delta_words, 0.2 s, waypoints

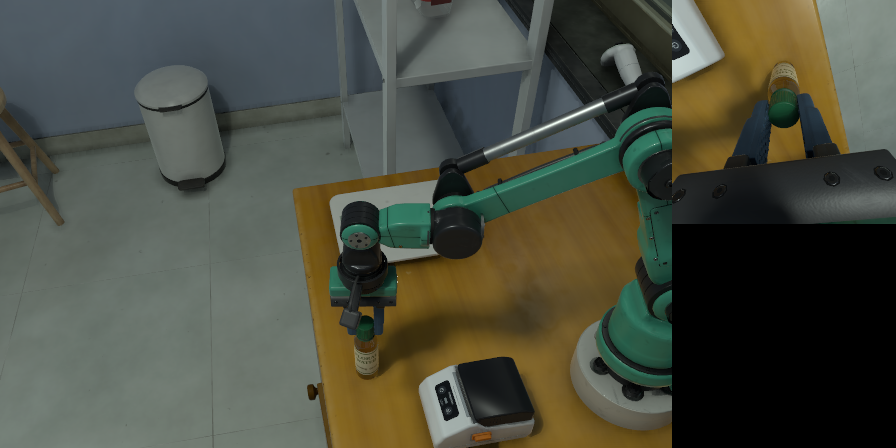R -3 660 475, 0 100 1, -100 0 4, 22. Camera 770, -4 71 70, 100 6 0

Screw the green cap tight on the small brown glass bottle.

R down 7 cw 28 close 22
